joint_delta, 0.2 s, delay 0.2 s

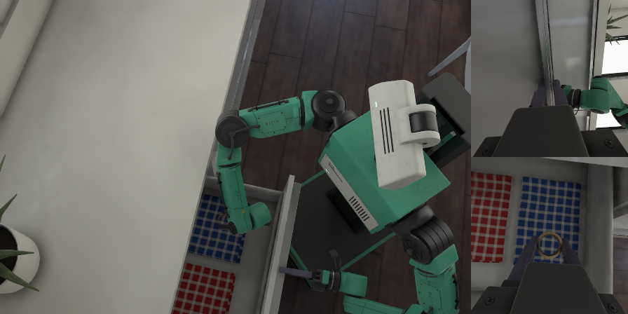R joints 86 29 -127 96 -126 68 -50, 418 -175 612, 32 -34 -88, -71 -70 1, 41. L joints 11 56 -77 89 -131 -51 -99, 349 72 666, 73 -68 0, 0 0 100, 13. Torso joints 627. Camera 536 91 2074, -18 -28 -94, -85 53 0

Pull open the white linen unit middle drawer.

R335436511271436386473490 L500502500505500500500487
